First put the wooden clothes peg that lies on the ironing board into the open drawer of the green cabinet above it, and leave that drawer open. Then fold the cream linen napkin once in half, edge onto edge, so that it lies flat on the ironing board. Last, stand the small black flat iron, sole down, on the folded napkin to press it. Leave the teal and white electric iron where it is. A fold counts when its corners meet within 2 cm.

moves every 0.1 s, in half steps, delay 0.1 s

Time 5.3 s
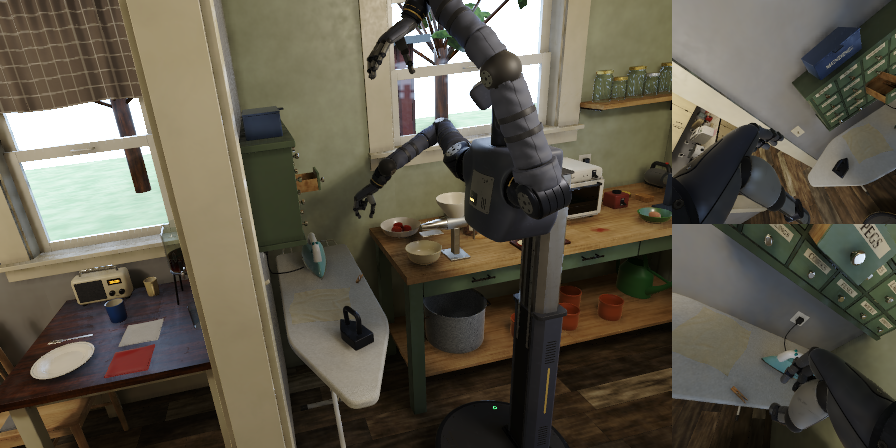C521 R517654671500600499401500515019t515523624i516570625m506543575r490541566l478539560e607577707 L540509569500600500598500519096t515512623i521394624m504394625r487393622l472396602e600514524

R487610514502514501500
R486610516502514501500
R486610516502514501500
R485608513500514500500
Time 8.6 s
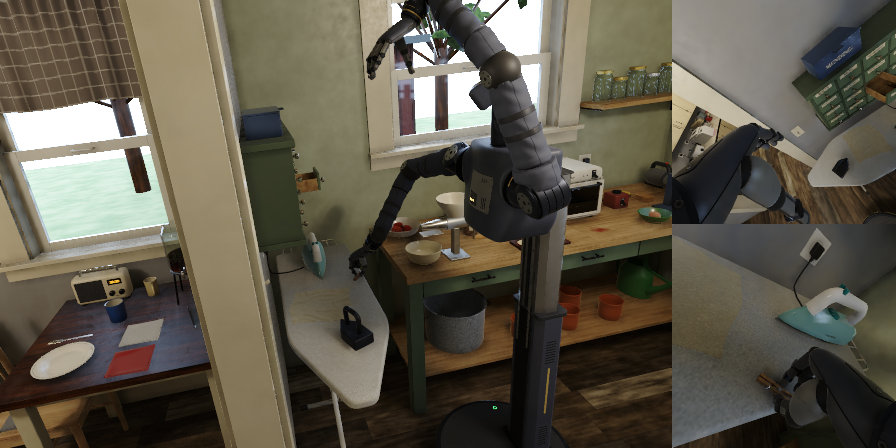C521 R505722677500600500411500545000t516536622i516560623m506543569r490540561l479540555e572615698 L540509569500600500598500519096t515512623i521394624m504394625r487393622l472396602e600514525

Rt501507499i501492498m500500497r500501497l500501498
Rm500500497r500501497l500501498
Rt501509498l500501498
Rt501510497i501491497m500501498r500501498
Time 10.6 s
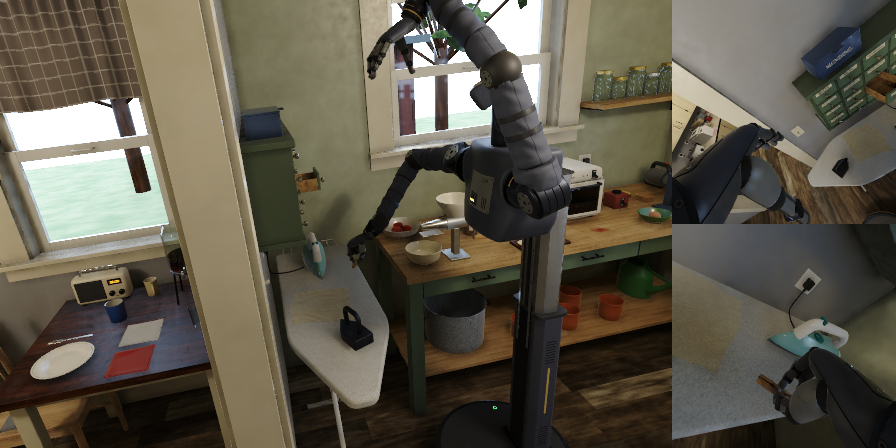C521 R504704675493600505405492530000t516537623i516559624m507545563r489543556l478542551e577605703 L541509569500600500598500519096t515512623i521394624m504394625r487393622l472396602e600514524

R496446489509464513500
R494446489509466513500t500510497i502489496
R494446489507466514500
R497446488507464514500
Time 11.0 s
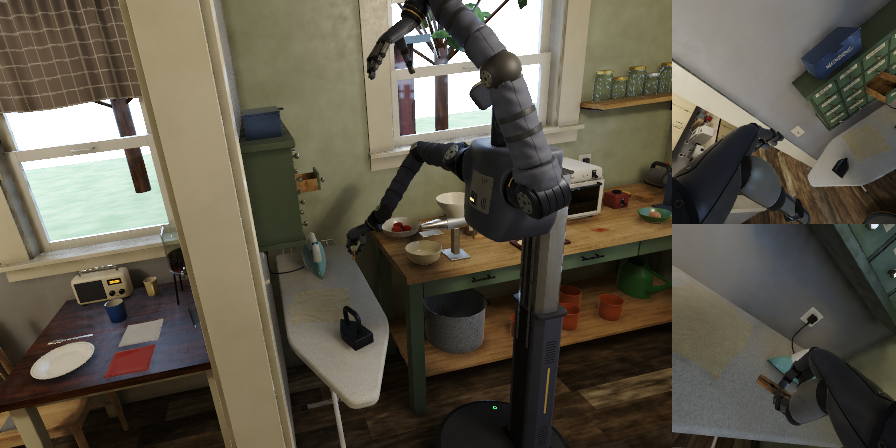C521 R502692673481598509402481503000t515537623i516559624m507545563r489543556l478542551e583598705 L540509569500600500598500519096t515512623i521394624m504394625r487393622l472396602e600514524

R497446488509464513500
R496446489509466513500
R496446489509466515500
R495446491509466515500
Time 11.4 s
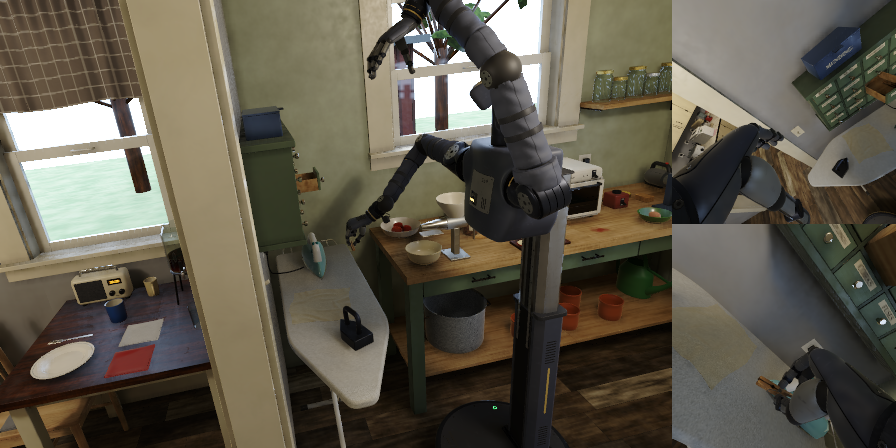C521 R501680671469595509407472476000t515536623i516559624m507545563r489543556l478542551e589591707 L541509569500600500598500519096t515512623i521394624m504394625r487393622l472396602e600514525

R494446489508466512500e531482505
R494446489508466512500
R496448489509466515500t503511497
R497456492508470512500
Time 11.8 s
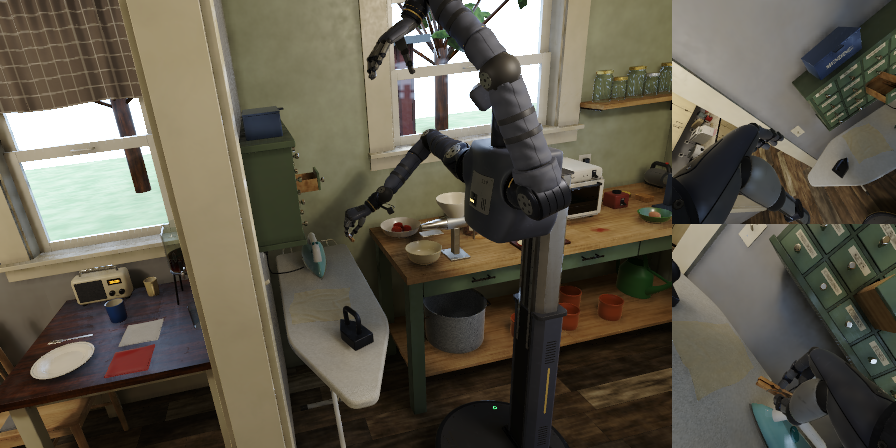C521 R499668668458590506420466452000t514536623i516559624m507545563r489543556l478542551e595587708 L540509569500600500598500520096t515512623i521394624m504394625r487393622l472396602e600515525

R496462494507476510500
R496466494506478507500
R496464494505478509500
R495458491507474510500
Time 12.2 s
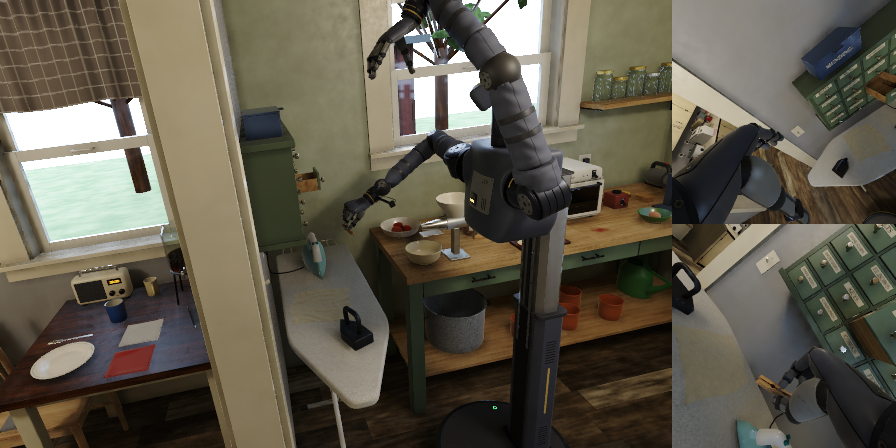C521 R499660667451587502433464436000t516537623i516559624m507545563r489543556l478542551e601589709 L540509569500600500598500520096t515512623i521394624m504394625r487393622l472396602e600515525

R494452489508470512500
R495448491508468512500
R493446490509466515500
R493446490509466515500
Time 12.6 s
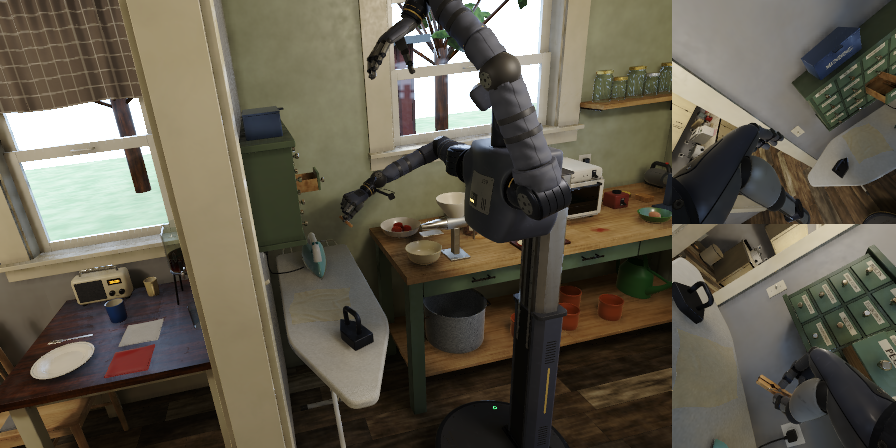C521 R497650665444582495452463421000t516537623i516559624m507545563r489543556l478542551e607596709 L541509569500600500598500519096t515512623i521394624m504394625r487393622l472396602e600515525

R493446490509466513500
R493446490509464513500
R493446490509464513500
R493444490509466513500
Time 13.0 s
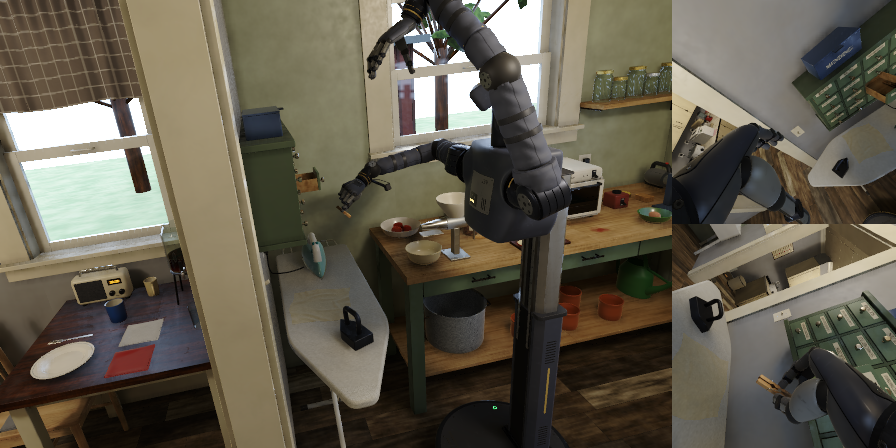C521 R496638663438577485479465409000t516537623i516559624m507545563r489543556l478542551e605598709 L540509569500600500598500519096t515512623i521394624m504394625r487393622l472396602e600515525

R493442490509466513500
R493436490509466513500
R492428490509466513500
R491414491508466512500
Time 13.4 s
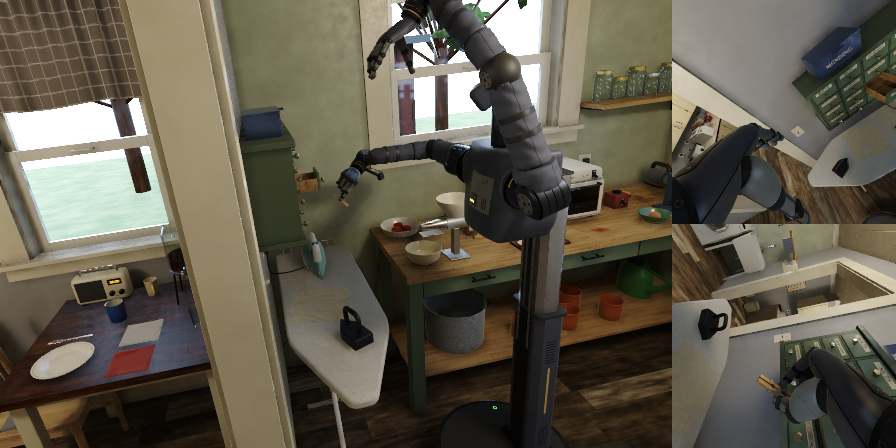C521 R494625660435572475506472404000t516537623i516559624m507545563r489543556l478542551e599597708 L540509569500600500598500519096t515512623i521394624m504394625r487393622l472396602e600515525

R491400491508470510500
R491392491507478508500
R492390494504486506500
R493388497
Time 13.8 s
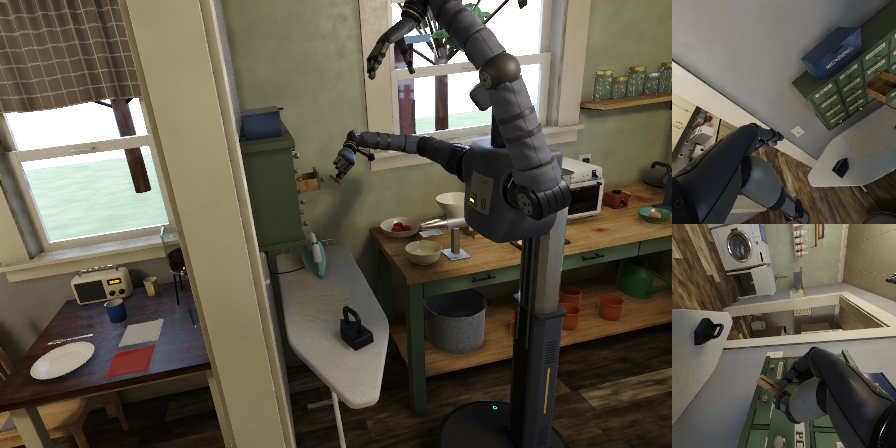C521 R492603659436569466527478406000t516537623i516559624m507545563r489543556l478542551e590593707 L540509569500600500598500519096t515512623i521394624m504394625r487393622l472396602e600515525

R485392495
R463404490e440454477
R434426486
R411460479
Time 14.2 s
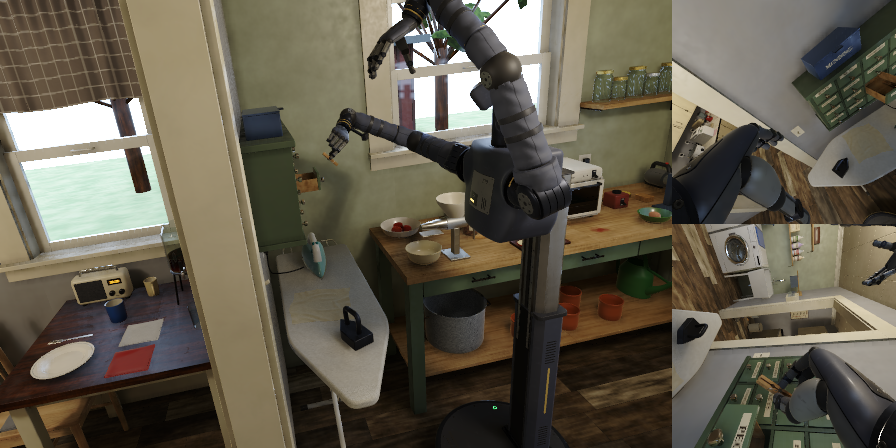C521 R487581657436568465529478407000t516537623i516559624m507545563r489543556l478542551e579586704 L541509569500600500598500519096t515512623i521394624m504394625r487393622l472396602e600514525

R397494475
R396506477
R410510481
R436508486
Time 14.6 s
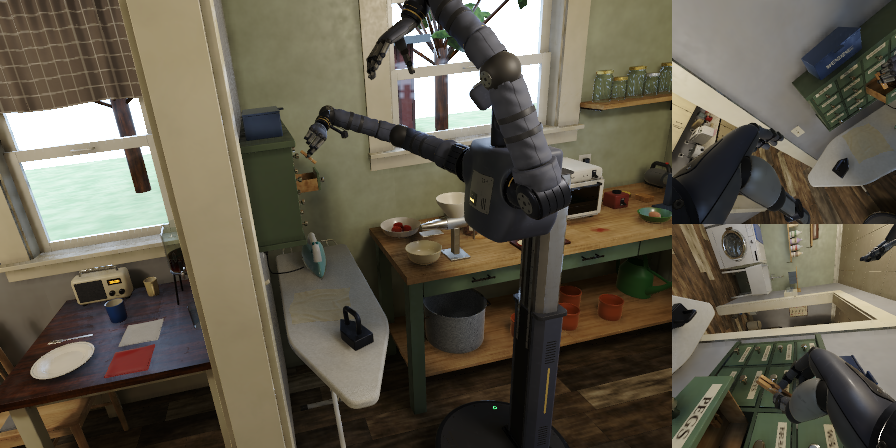C521 R465579653437569464529478407000t516538623i516558624m507545563r489543556l478542551e561577694 L540509568500600500598500519096t515512623i521394624m504394625r487393622l472396602e600514525

R464504492
R488500497
hold
hold
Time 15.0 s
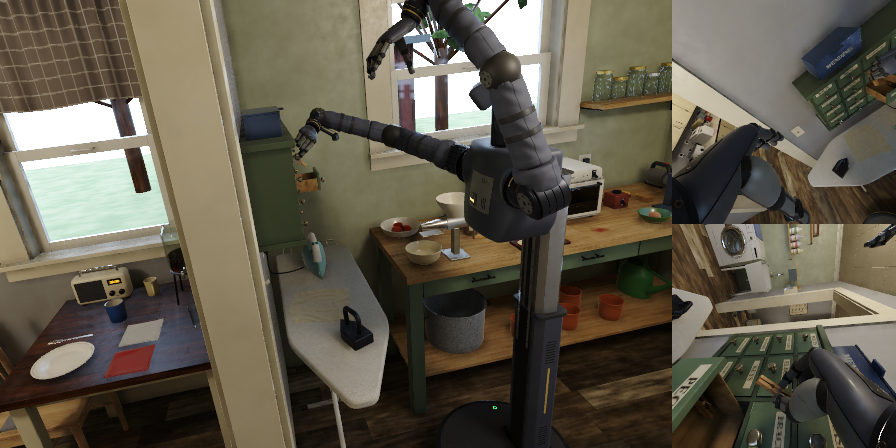C521 R458579651436568465528478407000t516538623i516558624m507545563r489543556l478542551e553575687 L540509568500600500598500519096t515512623i521394624m504394625r487393622l472396602e600514525

hold
R497518507
R495534511
R494548517
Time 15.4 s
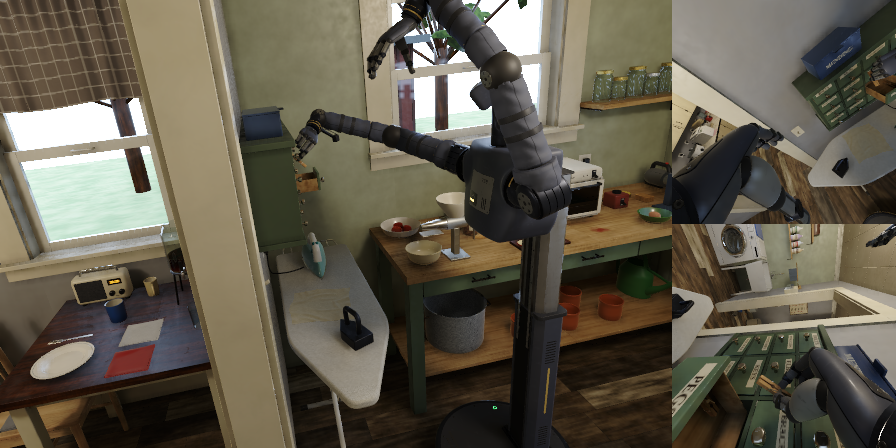C521 R458582652436568465528478406000t516538623i516558624m507545563r489543556l478542551e553575688 L540509569500600500598500519096t515512623i521394624m504394625r487393622l472396602e600514525

R497554521
R497552521
R497544516e500510504
R497536512e501506503
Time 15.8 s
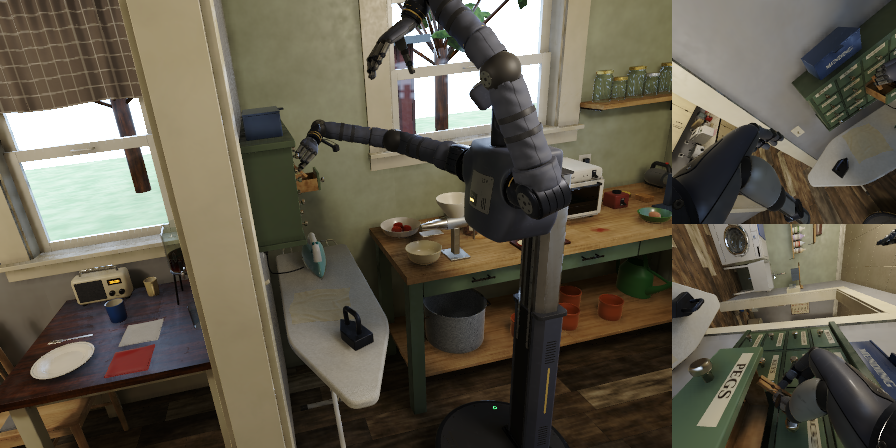C521 R457593656436568465528478407000t516538623i516558624m507545563r489543556l478542551e554580689 L540509569500600500598500519096t515512623i521394624m504394625r487393622l472396602e600514525

R499528508
R499524506
R499520506
R500512504
